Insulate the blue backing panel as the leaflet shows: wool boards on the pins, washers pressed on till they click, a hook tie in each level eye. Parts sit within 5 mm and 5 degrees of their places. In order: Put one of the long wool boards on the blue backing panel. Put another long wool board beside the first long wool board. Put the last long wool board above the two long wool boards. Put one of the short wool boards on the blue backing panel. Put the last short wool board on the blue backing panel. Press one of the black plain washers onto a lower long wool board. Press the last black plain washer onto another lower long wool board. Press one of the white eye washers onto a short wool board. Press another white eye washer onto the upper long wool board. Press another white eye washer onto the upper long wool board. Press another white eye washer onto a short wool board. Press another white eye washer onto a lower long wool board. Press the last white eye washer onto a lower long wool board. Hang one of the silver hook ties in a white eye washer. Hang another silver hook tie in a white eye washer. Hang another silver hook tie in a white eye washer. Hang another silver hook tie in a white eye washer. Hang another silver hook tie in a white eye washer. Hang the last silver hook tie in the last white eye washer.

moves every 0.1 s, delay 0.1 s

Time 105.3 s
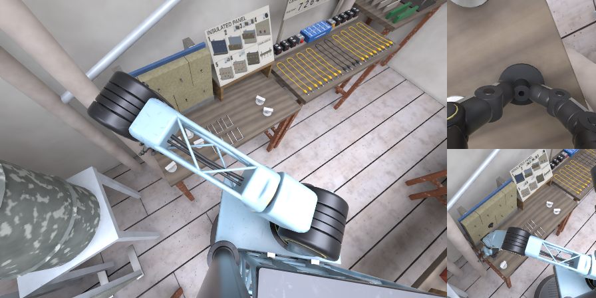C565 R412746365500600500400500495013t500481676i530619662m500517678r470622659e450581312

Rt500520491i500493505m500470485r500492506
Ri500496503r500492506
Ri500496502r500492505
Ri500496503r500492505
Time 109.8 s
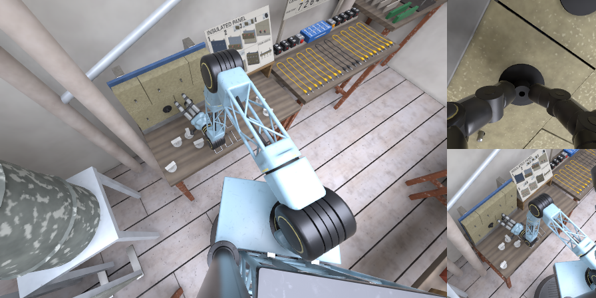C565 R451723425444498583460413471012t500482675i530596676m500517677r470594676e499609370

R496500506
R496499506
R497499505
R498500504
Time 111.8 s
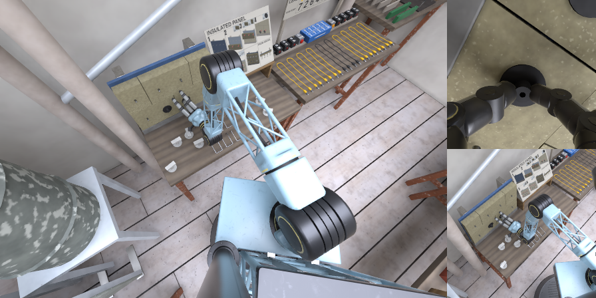C565 R447723431444498583459414471012t500483674i530594676m500518677r470594676e498610370

R499499499t500499500m500501500
R501499498
R502499496t500499500
R502500496t500500499m500501500
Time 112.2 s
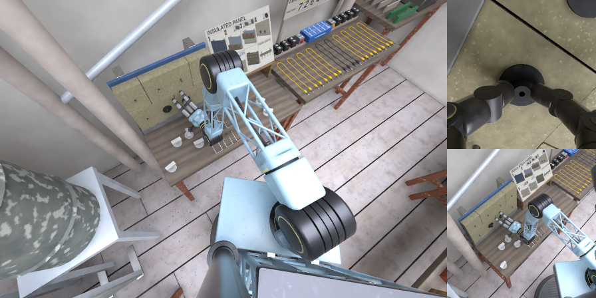C565 R448723430444498583460414470016t500480675i530595676m500520678r470594676e498609370

R502500497t500496499i500502499m500505500r500502499
Rt500493500i500515492m500506500r500515492
Ri500520489r500517491
Ri500522486r500517490
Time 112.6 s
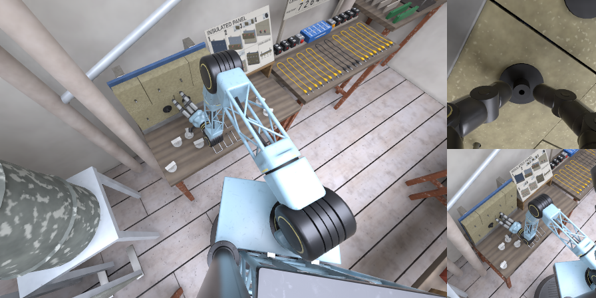C565 R449723429444498583460414470025t500476675i530602673m500524678r470602673e498610370

Rt500498501i500516489r500515490
R504500494t500495501i500511491m500504501r500513490
R510500484499500500500t500492501m500507501r500510492
R514499478496499501500t500489500m500510500r500506495
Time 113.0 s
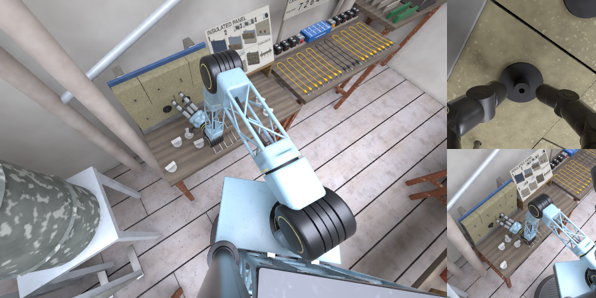C565 R450723428444498583460413470032t500471676i530622659m500527678r470620661e498609370

R512498479491497502500t500488500i500502498m500512500
R509498484487494503500t500488500m500512500
R507499487484493502500t500489500m500511500
R506498490482492502500
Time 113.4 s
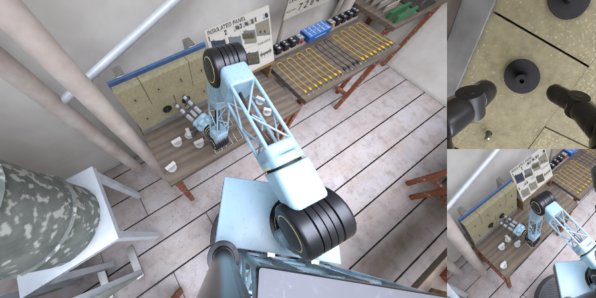C565 R454723420439507579463409480058t500459676i530624657m500540678r470625657e502604371

R504498490480492502500
R503498491480492501500
R502499491480492500500
R502498491480492499500
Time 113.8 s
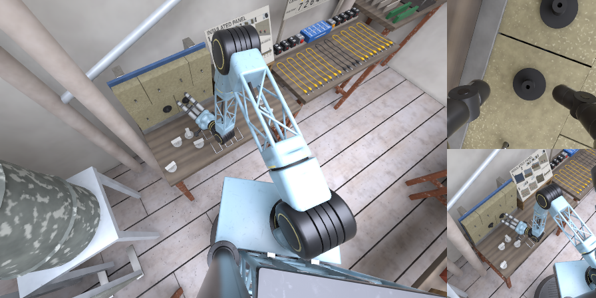C565 R455723415432525568466406501069t500453676i530625657m500545678r470625657e509592371

R502498490480493498500
R501498490480493496500
R499499490480494495500
R498499490480495494500
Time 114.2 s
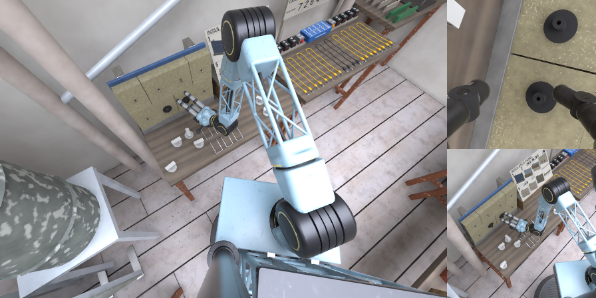C565 R455723411427544553462410523069t500453676i530625657m500545678r470624657e516579370

R497499489480496492500e508470489
R497498489480498491500
R495498489481500489500
R495498490483502488500
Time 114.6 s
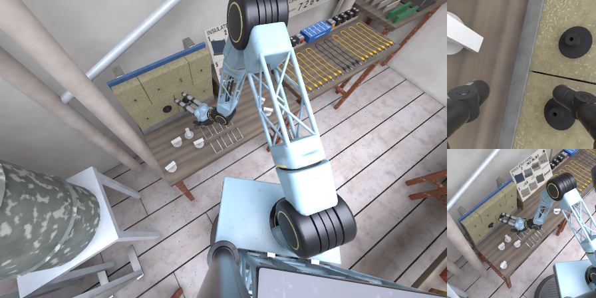C565 R454723406431563535453424544069t500453676i530625657m500545678r470624657e519567366

R494499490484503487500
R494499489485504486500
R494500490486506485500
R493499490487507485500
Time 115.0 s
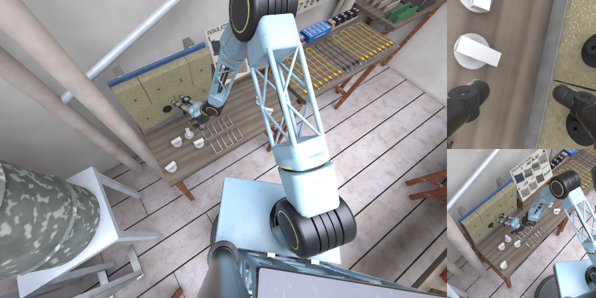C565 R452724402446581523444445561069t500453676i530625657m500545678r470624657e521560362

R493501489488508485500
R494501491489509485500
R494502491490510485500
R494503491490511485500
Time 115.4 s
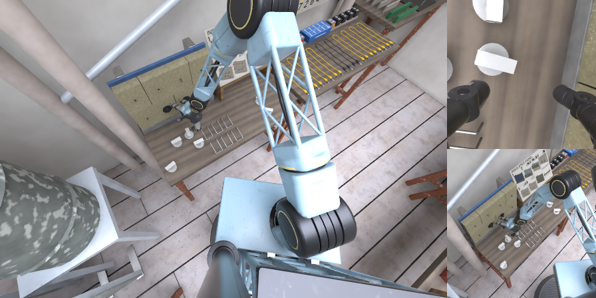C565 R450724398466593514443468576069t500453676i530625657m500545678r470624657e520557361

R494505491491512485500
R494506493492512485500
R493508492492512485500
R495511493493510487500e477517500
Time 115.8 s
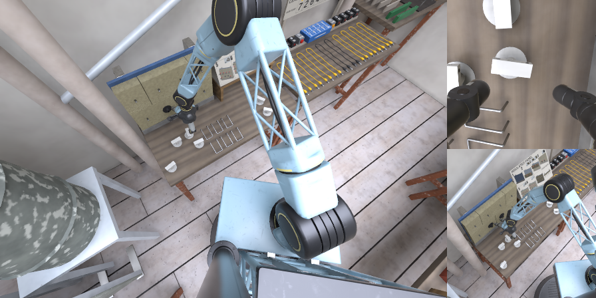C565 R448727394488599506452489587069t500453676i530625657m500545678r470624657e512560359

R497515495495508490500e481519502
R498513497497505494500
hold
hold
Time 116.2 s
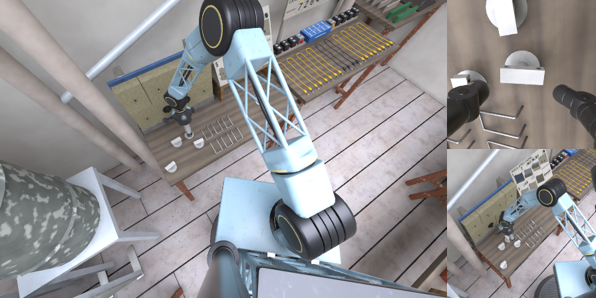C565 R447732392500600499461501592069t500453676i530625657m500545678r470624657e505567360

hold
hold
R500512500
R500523500t500502500m500498500
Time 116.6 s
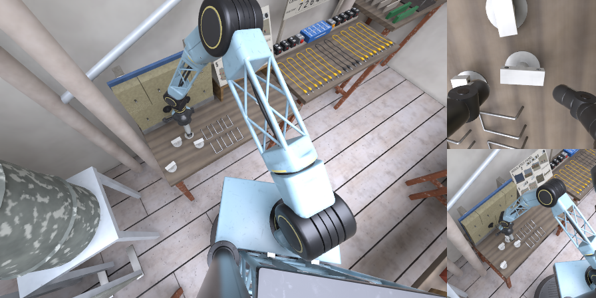C565 R447732392500600500461500592069t500453676i530625657m500545678r470624657e504567360

R500529500t500503500i500499501m500496500
R499525500t500509499i500495504m500487498r500496504
R500515499t500501500i500500501m500498500r500500499
Ri500501499m500502500r500501499
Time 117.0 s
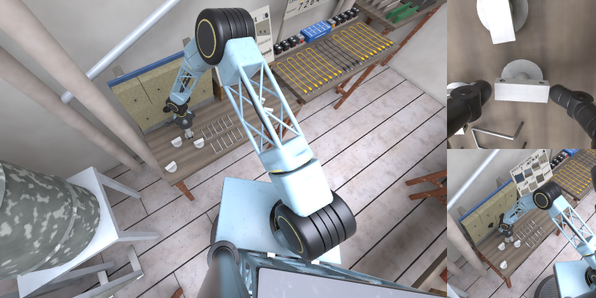C565 R447742392500600499461501592058t500457676i530622659m500539677r470623658e501575362

R501500500501500500500m500505501
Rt500502500m500499500
Rt500505500m500495500
Rm500495500
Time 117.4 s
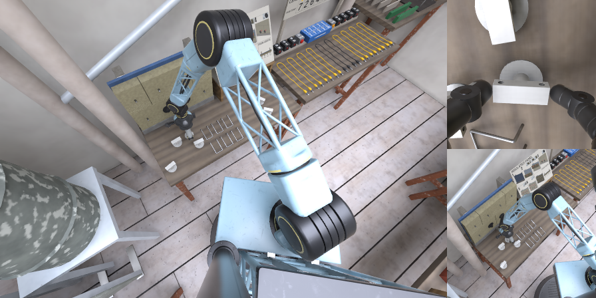C565 R447743392500600500461500592062t500456676i530624657m500541678r470625656e500575361

Rt500505500m500495500
Ri500500501m500494499r500499501
Rt500511498i500496504m500481496r500494505
Rt500519495i500493506m500470491r500493506
Rt500522494i500493506m500468490r500493506
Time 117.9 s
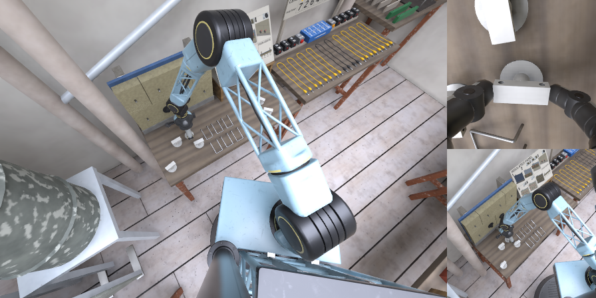C565 R447743392500600500461500592055t500459676i530623659m500537678r470622659e500575361

Rt500523494i500492506m500467490r500492506
Ri500492506m500467489r500492506
Ri500492506r500492506
Ri500492505r500492505
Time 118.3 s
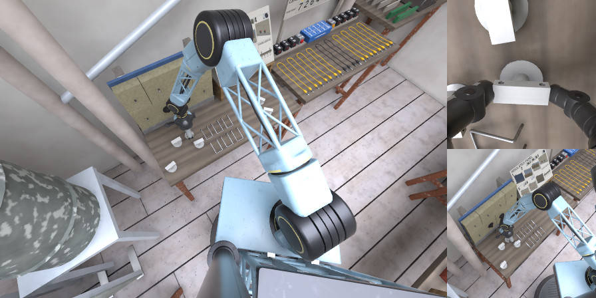C565 R447743392500600500461500592054t500460676i530613666m500537678r470613666e500575361

Ri500492505r500492505
Ri500492505r500492505
R500493500500501501500i500492505r500492504
R500481499501502501500
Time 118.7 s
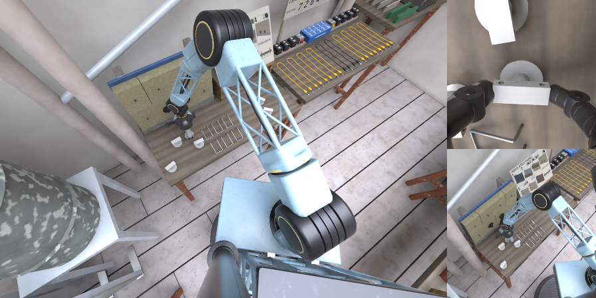C565 R447743392500600500461500592054t500460676i530604672m500537678r470604672e500575361

R499472499504504503500
R497471497507507505500i500499500r500495502
R496476497509510506500
R495479496510512508500
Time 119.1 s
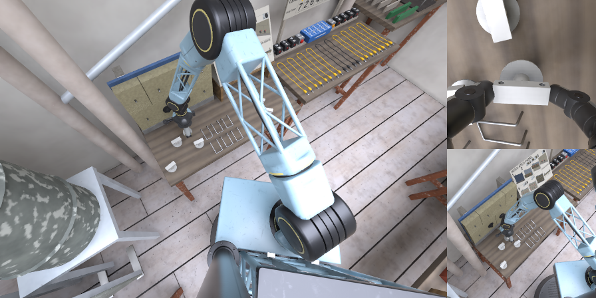C565 R446733392495600507468492594054t500460676i530599675m500537678r470597675e500566356

R494481496511512509500i500497501
R494483496510511509500
R493485496509510508500
R493487495508510508500i500497501
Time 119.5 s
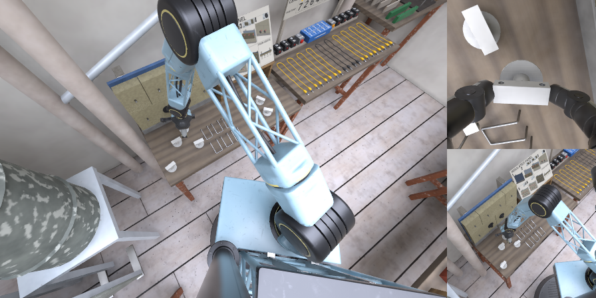C565 R444725391485596522486476596053t500460676i530597675m500537678r470595676e489555341

R492486494508510509500
R491485494509510510500
R490485495510511512500e464498452
R488485495510511513500
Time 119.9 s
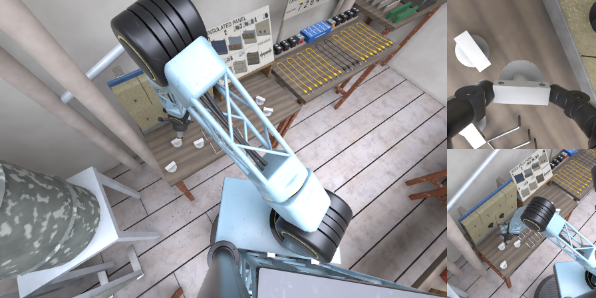C565 R440720389476591535503465594053t500460676i530594676m500537678r470595676e476550324

R488485495510512513500
R488486494509511514500
R487487492509511514500
R487488493509510515500
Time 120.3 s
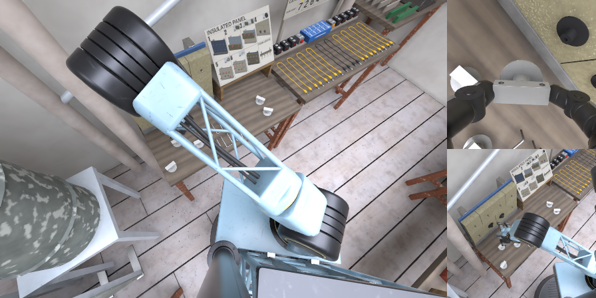C565 R435713387466580550526457587053t500460676i530594676m500537678r470595676e465551309

R486488493509510515500
R487489493508510516500
R485489493508509516500e482513480
R485490493508508517500e483515483
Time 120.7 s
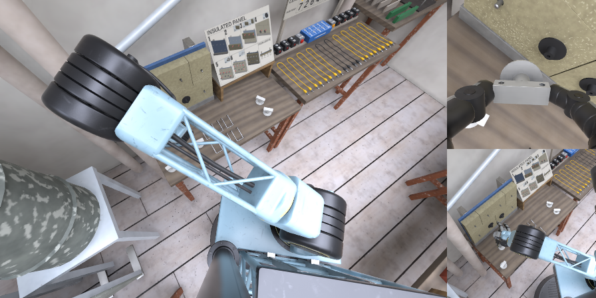C565 R429707385459566563547456577053t500460676i530594676m500537678r470595676e458554299

R484491492508507517500e485516487
R485491493507507518500e487517491
R484490494506507518500
R484491495506506518500
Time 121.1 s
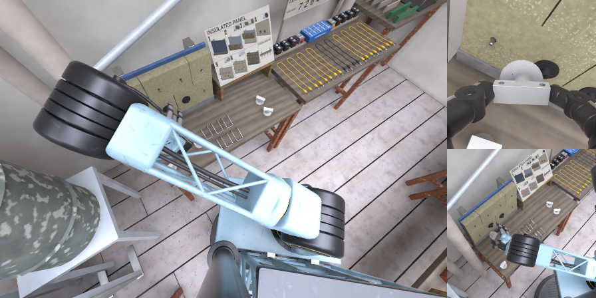C565 R423702382452548573564463567053t500460676i530594676m500537678r470595676e453559293

R483491496507505518500
R484492496507504519500
R483491497506504519500e488523499
R483492498506503519500
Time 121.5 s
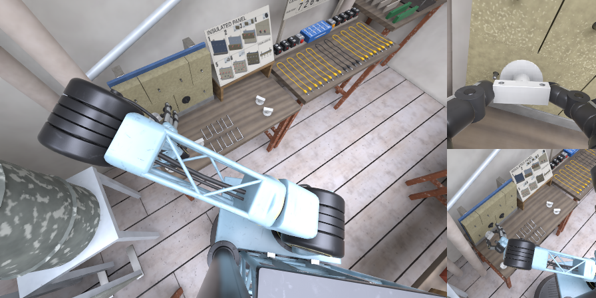C565 R416698381448529580577475559053t500460676i530594676m500537678r470595676e449565292

R482492500506503519500
R482493502506502519500
R481493505505501518500
R482494509504500514500e494521507
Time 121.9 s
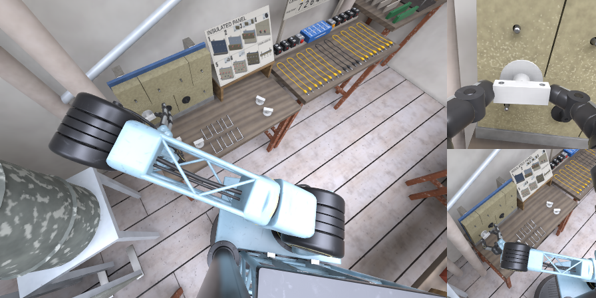C565 R409694381446509584583492555053t500460676i530594676m500537678r470595676e445574293

R484497514503500509500e496516507
R488498513e498510505
R494499507
hold
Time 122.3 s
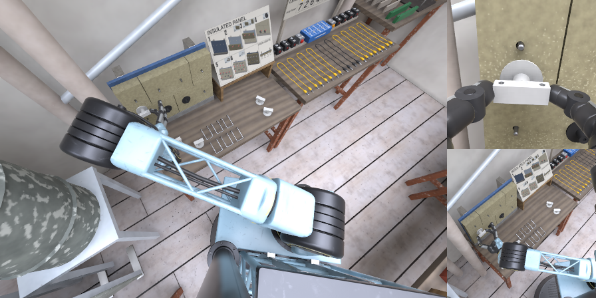C565 R403692386446500584584499554053t500460676i530594676m500537678r470595676e443580295

hold
R500500500500500501500
hold
hold
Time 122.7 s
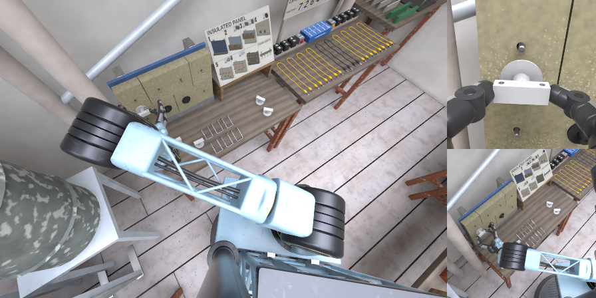C565 R403692386446500584584500554053t500460676i530594676m500537678r470595676e443580295

R499491501500500499500
R498483503499500499500
R497477504499501499500
R497479504499501499500
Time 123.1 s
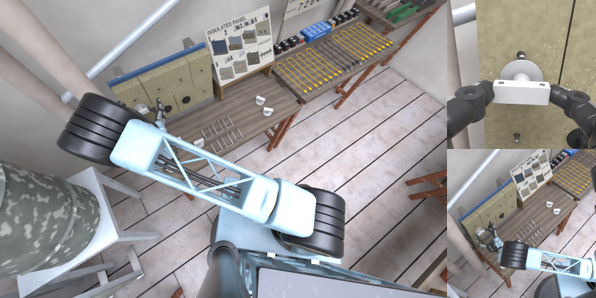C565 R402688387446501584584500554053t500460676i530594676m500537678r470595676e444577296

R495486505
R495493507e502495499
R496498507e500500500
R496499506e499501499
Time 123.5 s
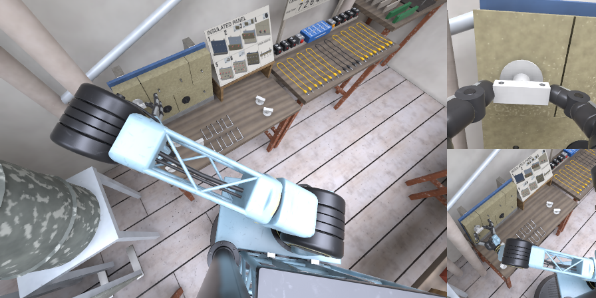C565 R400683389446502584584499554053t500460676i530594676m500537678r470595676e447571295

R497499506e500501502
R497500506
hold
hold
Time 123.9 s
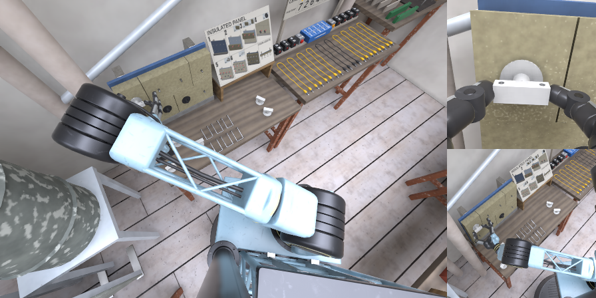C565 R398683391446502584584499554053t500460676i530594676m500537678r470595676e447572296

hold
R500499500
hold
R499499502
R498500504
R497500507
